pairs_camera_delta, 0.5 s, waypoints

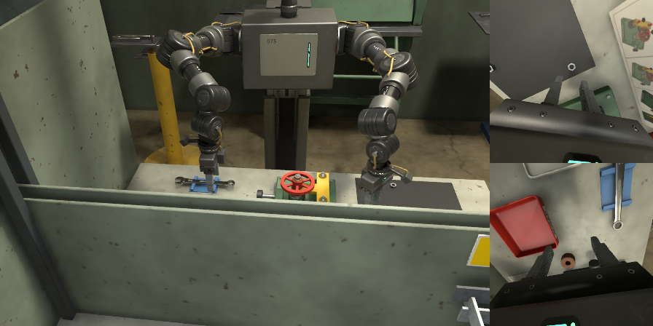R -102 53 1386, 4 80 60, 14 -60 79, 72. L 398 121 1342, 4 80 60, -75 43 -51, 33. Camera 1019, -4 -80 -60

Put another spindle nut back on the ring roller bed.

R: position x=-1 y=+0 z=+0 | L: position x=+5 y=+53 z=+35 rotation rx=-1.5 ry=-20.7 rz=-16.0
